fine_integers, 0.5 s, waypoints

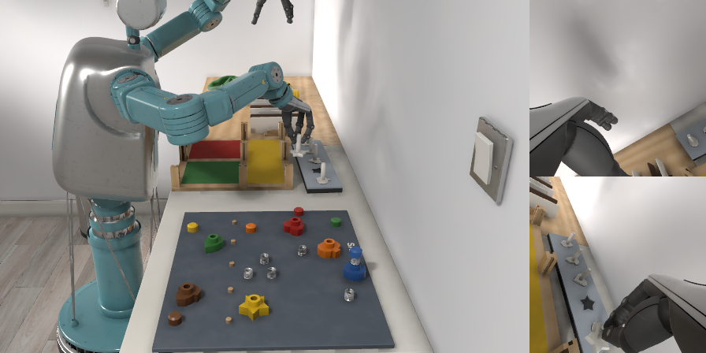R 531 -305 152, 7 0 -100, 93 37 6, 0, tips 17 37 124, 20 45 124, 3 55 126. L 561 81 414, 0 0 -100, -100 0 0, 96, tips 15 12 123, 21 -106 124, 4 -106 125. Base. Camera 103 -1614 652, 23 88 -41, 97 -25 0
53056,-30544,15213,17369,25514,609,0,1657,3699,12403,2040,4539,12379,348,5455,12563,56136,8091,41386,-22204,22211,-1,9600,1519,1197,12310,2118,-10566,12424,410,-10619,12530,0,0,0

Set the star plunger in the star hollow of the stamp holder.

59450,-25724,14176,17446,25429,455,0,1342,4487,12203,2002,4193,12232,448,4553,12161,56151,8104,41328,-22216,22214,2,9600,1519,1197,12310,2118,-10566,12424,410,-10619,12530,-5,-12,-1
